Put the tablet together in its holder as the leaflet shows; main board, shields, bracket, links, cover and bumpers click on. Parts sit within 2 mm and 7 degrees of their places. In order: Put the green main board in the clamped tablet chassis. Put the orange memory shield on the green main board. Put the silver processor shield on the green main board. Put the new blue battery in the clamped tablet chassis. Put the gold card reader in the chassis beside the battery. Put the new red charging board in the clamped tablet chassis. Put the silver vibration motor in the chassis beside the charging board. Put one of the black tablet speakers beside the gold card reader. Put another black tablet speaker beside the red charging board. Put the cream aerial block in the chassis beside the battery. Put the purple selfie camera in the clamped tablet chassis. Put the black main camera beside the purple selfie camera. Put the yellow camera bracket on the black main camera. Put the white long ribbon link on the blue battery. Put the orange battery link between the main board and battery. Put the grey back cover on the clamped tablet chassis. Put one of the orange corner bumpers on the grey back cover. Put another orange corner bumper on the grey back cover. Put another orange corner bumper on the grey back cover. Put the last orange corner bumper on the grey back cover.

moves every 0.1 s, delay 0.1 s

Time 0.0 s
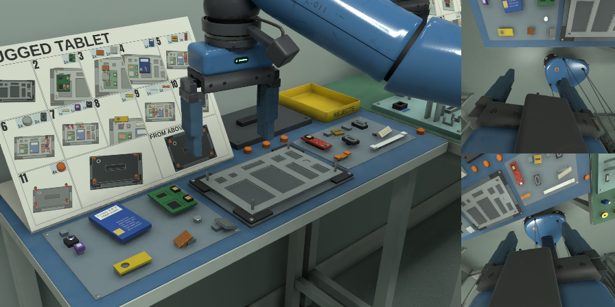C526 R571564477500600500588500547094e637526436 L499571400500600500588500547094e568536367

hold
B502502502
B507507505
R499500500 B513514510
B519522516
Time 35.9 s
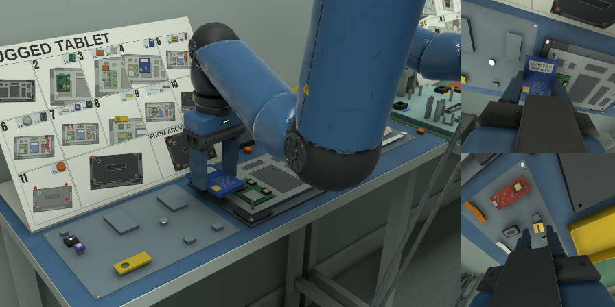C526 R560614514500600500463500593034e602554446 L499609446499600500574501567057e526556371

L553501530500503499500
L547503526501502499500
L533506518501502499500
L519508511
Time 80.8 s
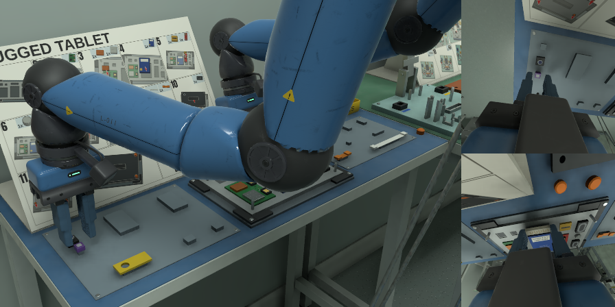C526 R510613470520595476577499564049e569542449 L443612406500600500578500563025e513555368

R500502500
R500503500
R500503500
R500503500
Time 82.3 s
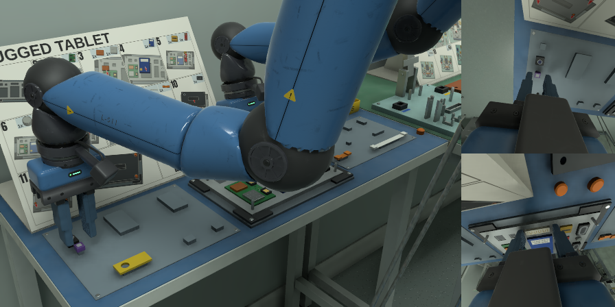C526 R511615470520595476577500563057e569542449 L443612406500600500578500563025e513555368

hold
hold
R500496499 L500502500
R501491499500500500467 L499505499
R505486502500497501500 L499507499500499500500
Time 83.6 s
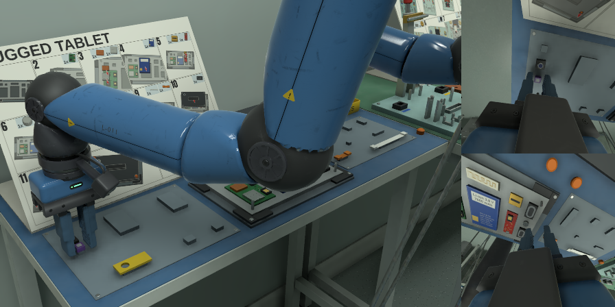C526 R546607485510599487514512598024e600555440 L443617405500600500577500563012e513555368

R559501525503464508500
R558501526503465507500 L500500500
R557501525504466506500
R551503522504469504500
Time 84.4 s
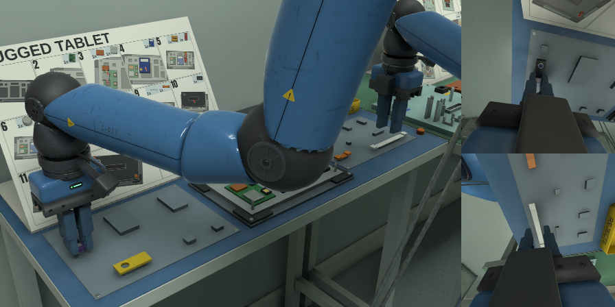C526 R584611501500600499437500578024e614557427 L442617405500600500577500563012e513555368

R502507501
hold
hold
R500500500
hold
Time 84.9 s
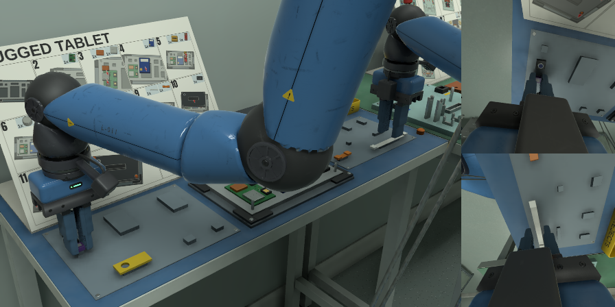C526 R585613501500600500437500577024e614557427 L442617405500600500577500563012e513555368

hold
L500495500
L501490500
L504486503
L509484509
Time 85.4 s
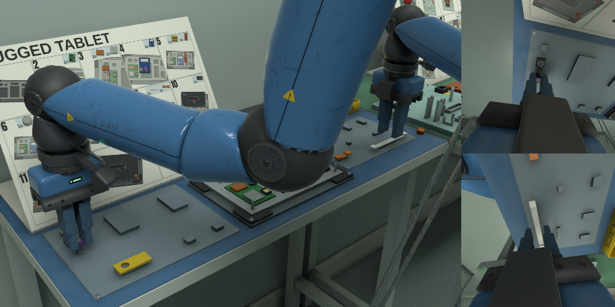C526 R585613501500600500437501577024e614557427 L443613406500600500577500563012e514555368

L519487519
L529492528
L537496536
L542499541
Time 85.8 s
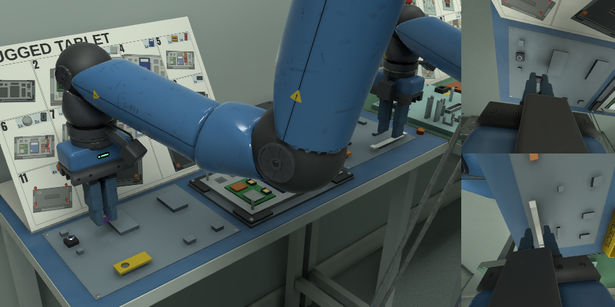C526 R585613501500600500437501577024e614557427 L455609418500600499577501563012e518556369

L544500543
L544500543
L545500543
L545500544
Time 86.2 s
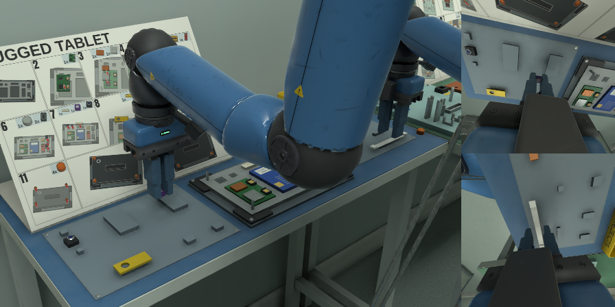C526 R585613501500600500437501577024e614557427 L475609436499600499577501563012e522556372

L544500544
L543500543
L539502538
L532504532
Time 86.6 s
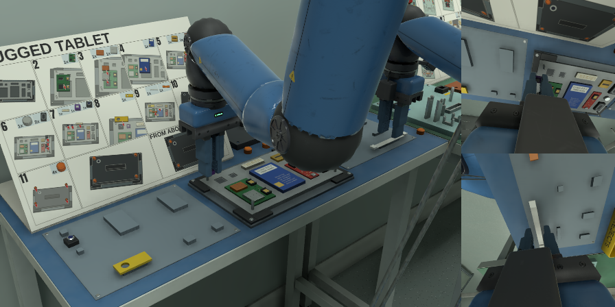C526 R585613502500600500437501577024e614557427 L494609454499600499577501563012e523554380

L521506521
L511508511
L504508505
L501506502
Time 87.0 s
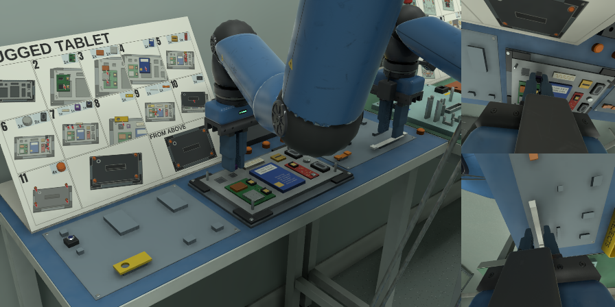C526 R585613502500600500437501577024e614557427 L501613461500600500577500563012e523553384

hold
hold
hold
L500502499
L499504499
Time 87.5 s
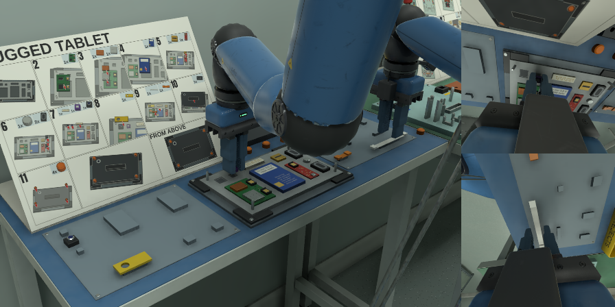C526 R585613501500600500437501577024e614557427 L501614461500600500577500563012e523553384

L499504500
L500503500
L501502500
L500502500
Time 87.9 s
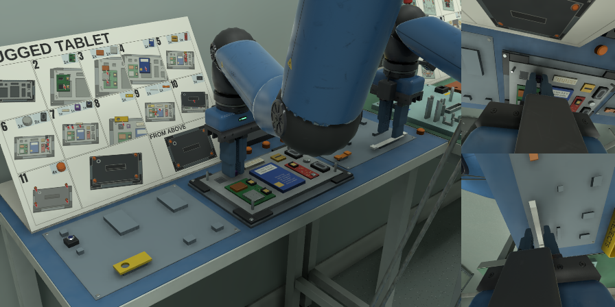C526 R585613501500600500437501577024e614557427 L500615461500600500577500563012e523553384

L500502500
L500502500
hold
hold
L500501500500500500510
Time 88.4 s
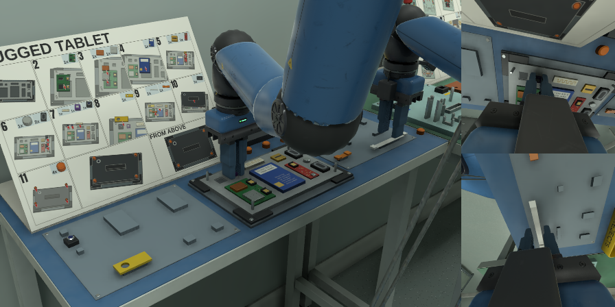C526 R585613501500600500437500577024e614557427 L500616461500600500577500563012e523553384

L500501500500500500509
hold
hold
hold
hold
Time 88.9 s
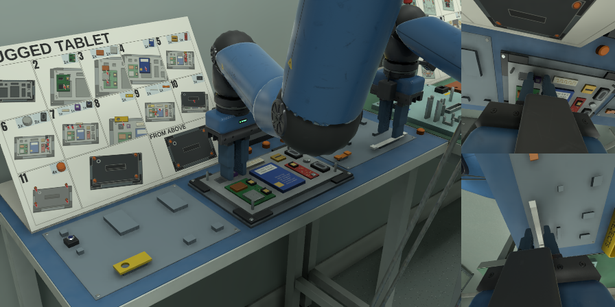C526 R585613501500600500437501577024e614557427 L501616461500600500577500563021e523553384

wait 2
L500495500
L500490499500500500509
L499487499
L498486498
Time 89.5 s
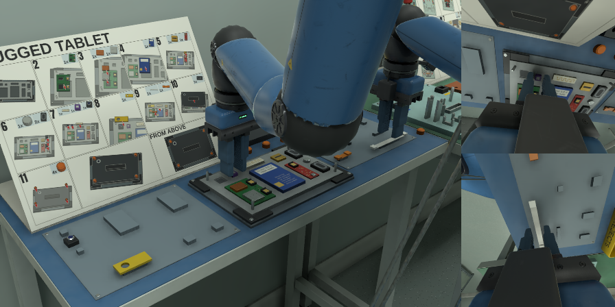C526 R585613502500600500437501577024e614557427 L500613460500600500577500563021e523553384

L491490492
L481496484
L467498473
L457499465
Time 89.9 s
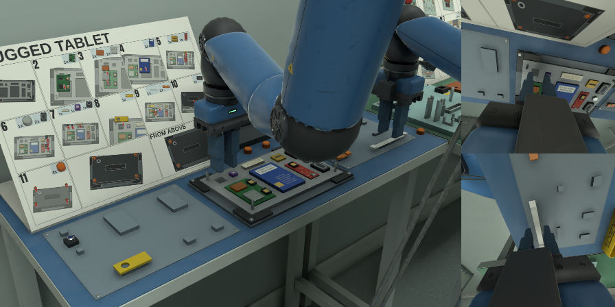C526 R585613502500600500437501577024e614557427 L492610454500600500577500563030e522554380

L453500461500499500500
L451500460
L450500459500499501500
L450500459
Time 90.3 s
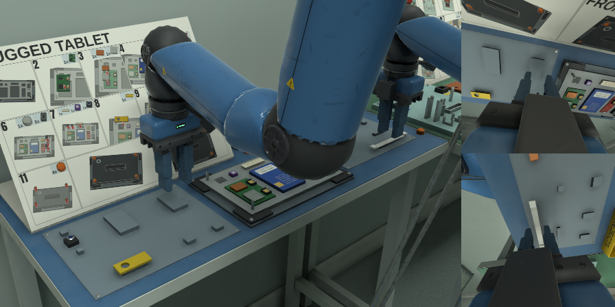C526 R585613501500600500437500577024e614557427 L470610436500600501577499564030e519555373

L449500458499499501500
L449500459
L452500462
L457500465500499500500
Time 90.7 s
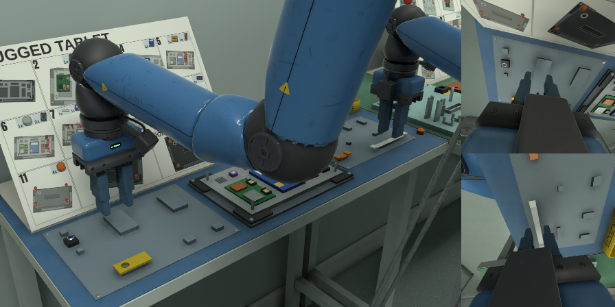C526 R585613501500600500437500577024e614557427 L448610419500600500576500565030e513554372

L469501475
L481503485
L490505493499500501500
L497507498
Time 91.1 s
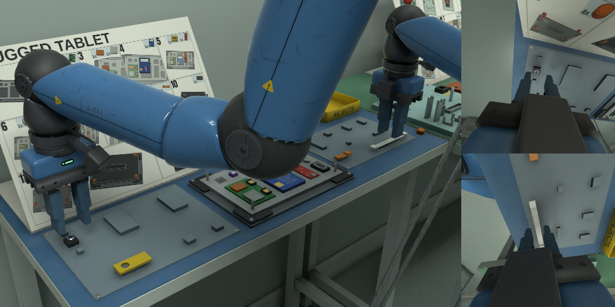C526 R585613501500600500437500577024e614557427 L438611411501600500575499566030e508553371

L500507500
L500506500
hold
hold
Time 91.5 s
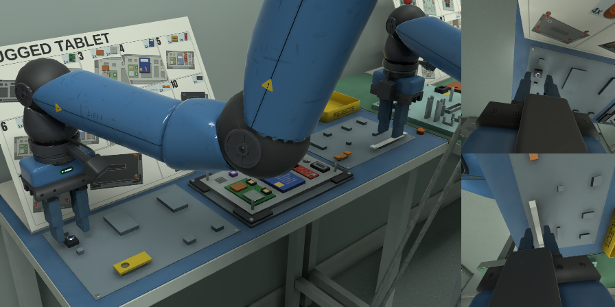C526 R585613501500600500437501577024e614557427 L438614411500600500575500566030e508553372

hold
L500502500
L500505500
L500507499
L500507499
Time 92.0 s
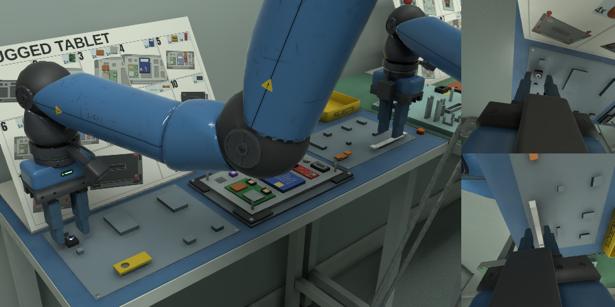C526 R585613501500600500437501577024e614557427 L438616411500600500575500566030e508553372

L500506500
L500504500
L501503500
L501502500
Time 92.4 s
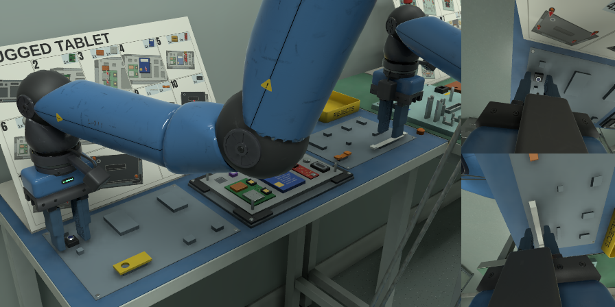C526 R585613501500600500437501577024e614557427 L438618411500600500575500566030e508553372

L500501500
hold
hold
L500500500500499500470
hold
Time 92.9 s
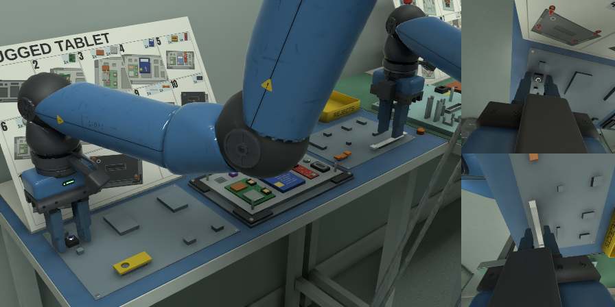C526 R585613501500600500437501577024e614557427 L438619411500600500575500566030e508553372

hold
L500499500
hold
hold
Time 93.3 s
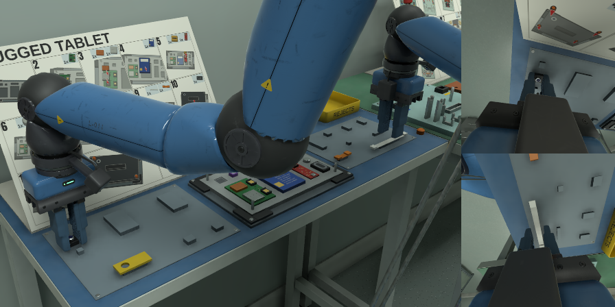C526 R585613501500600500437501577024e614557427 L438618411500600500575500566017e508553372

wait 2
L500495500
L500490500
L501485500
L501482500
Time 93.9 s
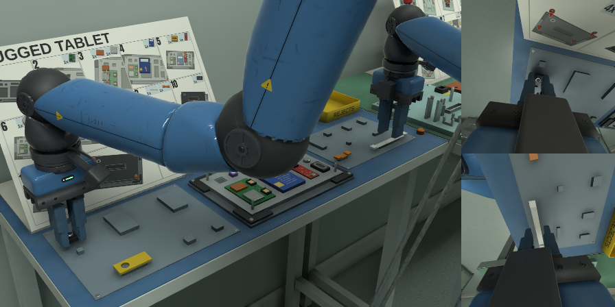C526 R585613501500600500437501577024e614557427 L438615411500600500575500566017e508553371

L501483500
L503487502
L511493508
L520498516500501500500
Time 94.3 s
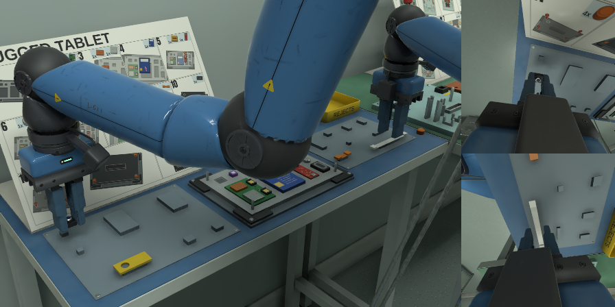C526 R585613501500600500437501577024e614557427 L439609411500600500575500566017e509554371

L533500527
L543500535500501500500
L548500538
L549500539
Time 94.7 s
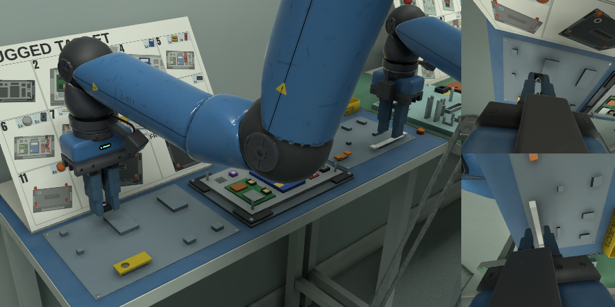C526 R585613501500600500437501577024e614557427 L455609424499600500576501565017e517555372

L550500539501501499500
L549500539
L549500539500501499500
L548500538
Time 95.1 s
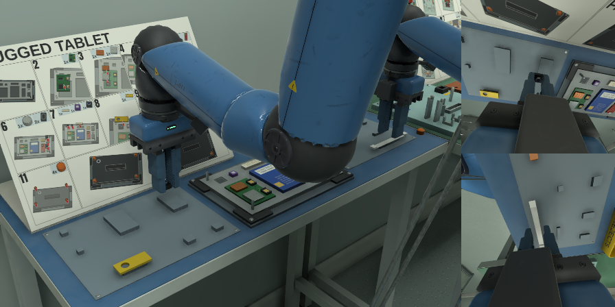C526 R585613501500600500437501577024e614557427 L477609441500600500577501564017e521555375

L542499534501501500500
L533500527
L520502516500501499500
L508504507
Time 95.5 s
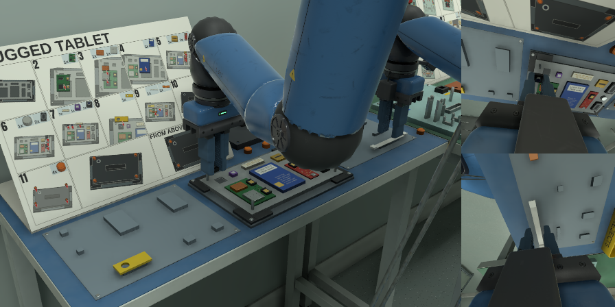C526 R585613502500600500437501577024e614557427 L494609454499600500577501563017e523554380

L502506502
L501508501
L500508500
L500506500
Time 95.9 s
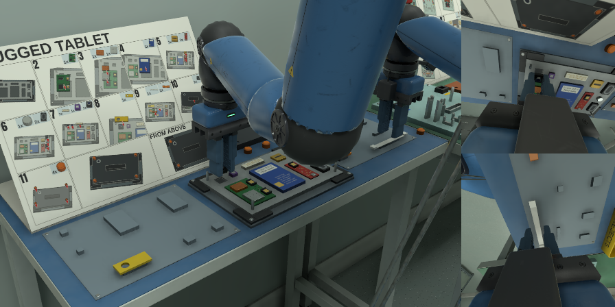C526 R585613501500600500437501577024e614557427 L495612455500600499578500563017e523554380

hold
hold
hold
L500502499
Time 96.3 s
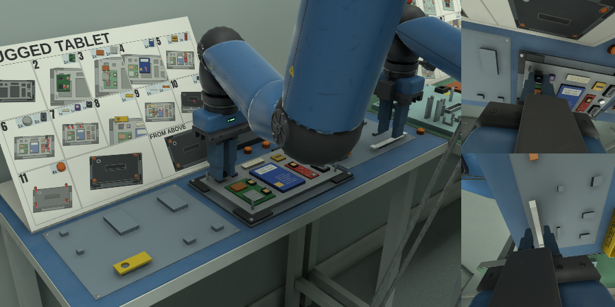C526 R585613501500600500437501577024e614557427 L495613455500600500578500563017e523554380

L500504500
L500504500
L500502500
L501502500
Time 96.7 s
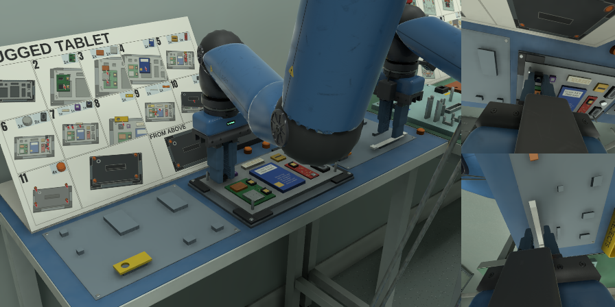C526 R585613501500600500437501577024e614557427 L495615455500600500578500563017e523554380

L500503500
L500503500
L500502500
hold
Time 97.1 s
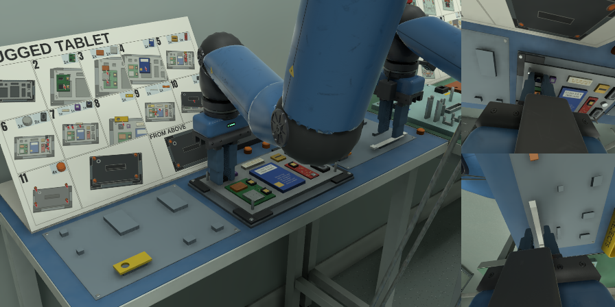C526 R585613501500600500437500577024e614557427 L495616455500600500578500563017e523554380

hold
L500499499
L500496499
L500494499
L501495500
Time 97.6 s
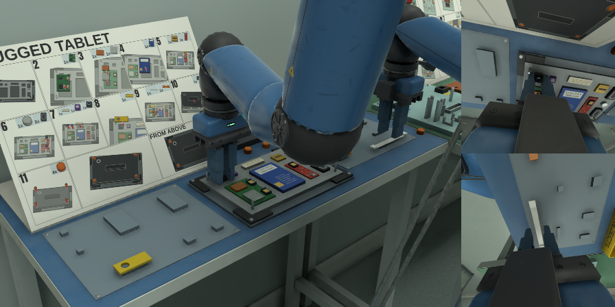C526 R585613502500600500437501577024e614557427 L495615455500600500578500563017e523554380

L501496500
hold
hold
hold
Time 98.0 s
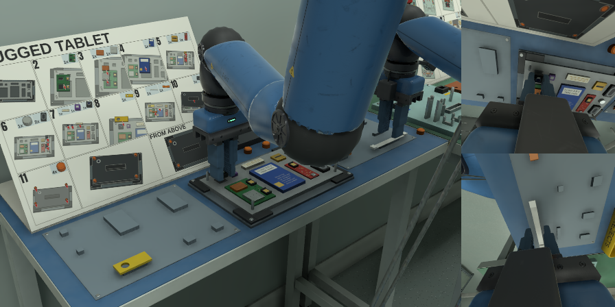C526 R585613501500600500437501577024e614557427 L496614455500600500578500563017e523554380

L499501500
L499502500
L500503500
L500503500
L500503500
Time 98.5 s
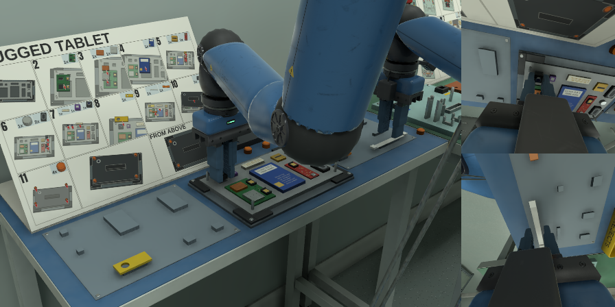C526 R585613501500600500437501577024e614557427 L495615455500600500578500563017e523554380

L500502500
L500502500
L500502500
hold
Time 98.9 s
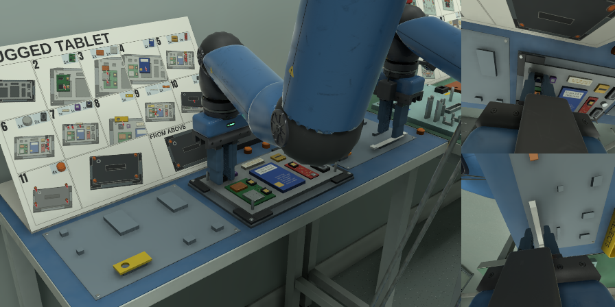C526 R585613501500600500437501577024e614557427 L495616455500600500578500563017e523554380

hold
L500501499500500500510
L500501499500500500507
hold
hold
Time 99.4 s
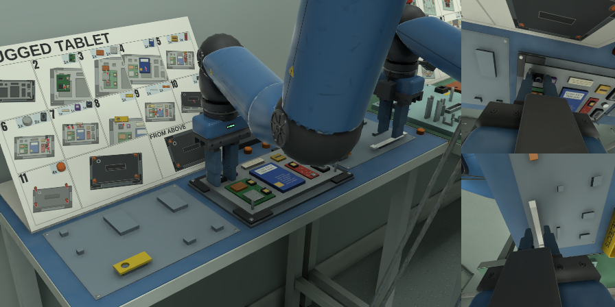C526 R585613501500600500437501577024e614557427 L495616455500600500578500563027e523554380

hold
hold
hold
hold
L500495500
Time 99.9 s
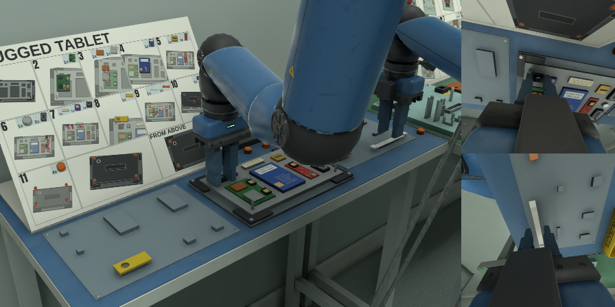C526 R585613501500600500437501577024e614557427 L495616455500600500578500563024e523554380

L500490500500500500540
L499487497
L496486491
L489490477
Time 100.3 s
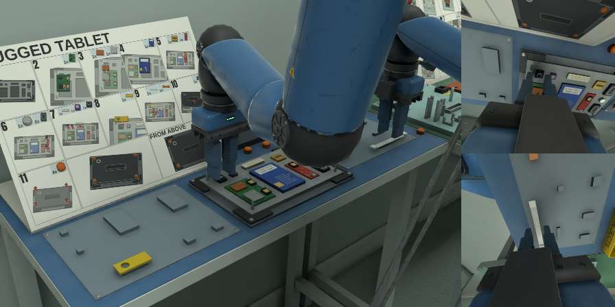C526 R585613502500600500437501577024e614557427 L494611453500600500578500563035e523555379

L481495463
L476498452
L473500446
L471500444
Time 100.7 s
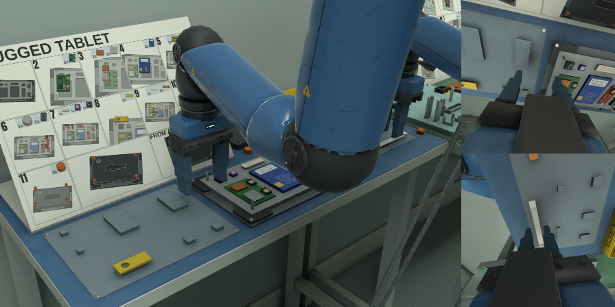C526 R585613501500600500437501577024e614557427 L484610434500600500578500563064e526557366

L471500444
R500500500 L472500444
L472501444
L474501450
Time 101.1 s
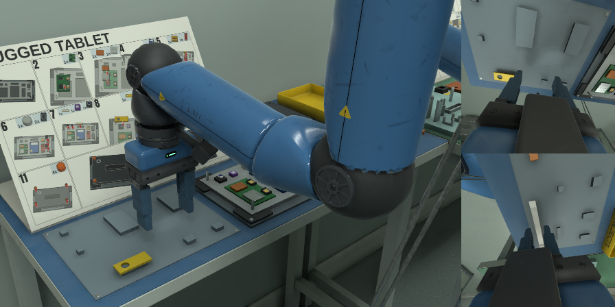C526 R585613501500600500437500577024e614557427 L471610409501600500578499563064e532557358

L478502458
L486504473
L493506488
L497506496
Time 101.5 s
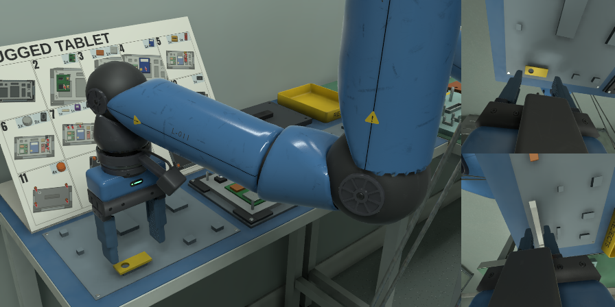C526 R585613501500600500437500577024e614557427 L465611396500600500578500563064e534557357

L499505499
hold
hold
hold
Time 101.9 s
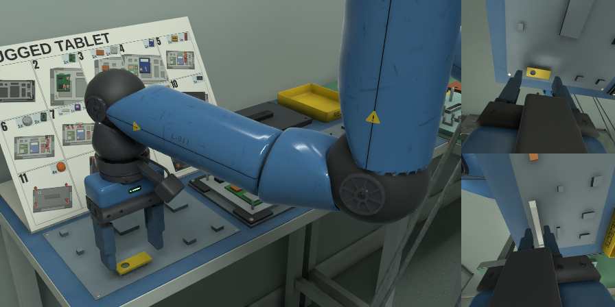C526 R585613501500600500437501577024e614557427 L465613396500600500578500563064e534557357

L500502500
L501505500
L501507500
L500507500
L500506500
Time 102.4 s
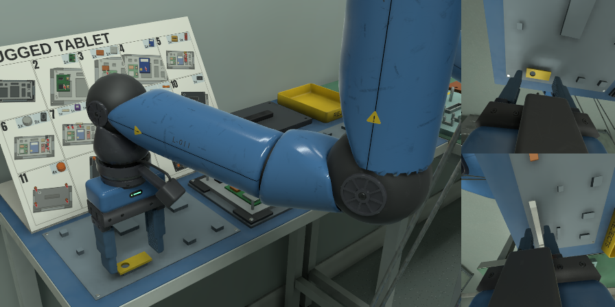C526 R585613501500600500437501577024e614557427 L465615396500600500578500563064e534557357

L500505500
L500503500
L500502500
hold
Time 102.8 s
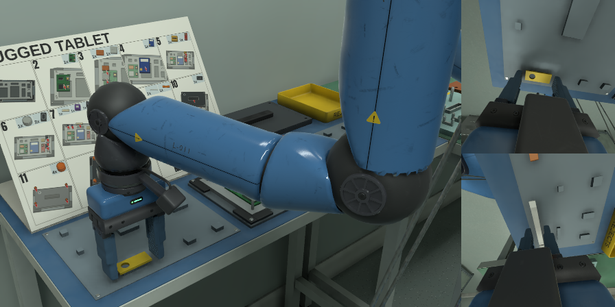C526 R585613501500600500437501577024e614557427 L465617396500600500578500563064e534557357

hold
L500500500500500500460
L500500500500500500460
L500499500500500500460
hold
L500500500500500500460
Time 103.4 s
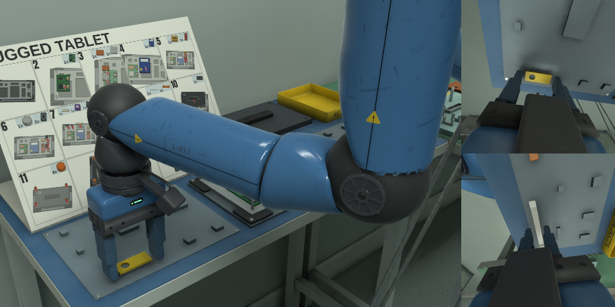C526 R585613501500600500437501577024e614557427 L465617396500600500578500563054e534557357

L500500500500500500490
L500500500500500500490
L500500500500500500490
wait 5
L501495499
L501490500
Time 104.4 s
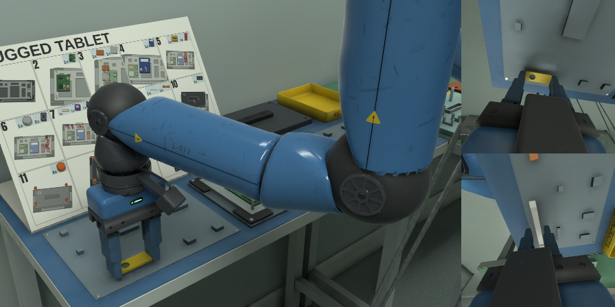C526 R585613501500600500437501577024e614557427 L465617396500600500578500563051e534557357

L501485503
L503483508
L511487520
L519493535
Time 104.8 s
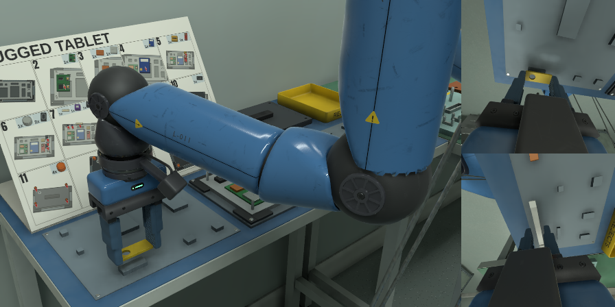C526 R585613501500600500437501577024e614557427 L466611399500600500578500563051e534557357

L525496548
L529499555
L530500558
L531500559
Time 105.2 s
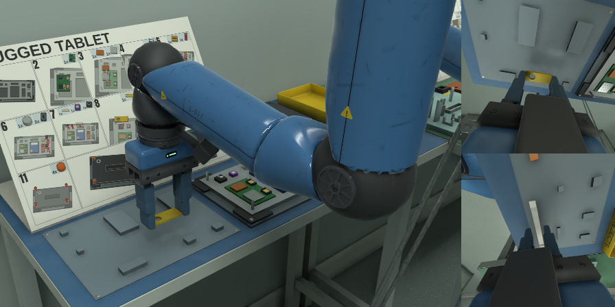C526 R585613501500600500437501577024e614557427 L478609420499600499578501563051e529557361

L531500559
L530500558
L528500553
L524501545
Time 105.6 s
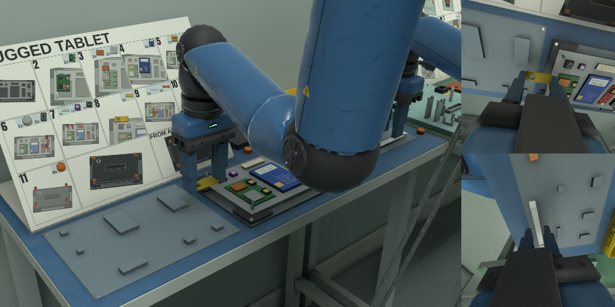C526 R585613501500600500437501577024e614557427 L491609446500600499578501563051e524555375

L516503530
L508504516
L503505506
L501504501
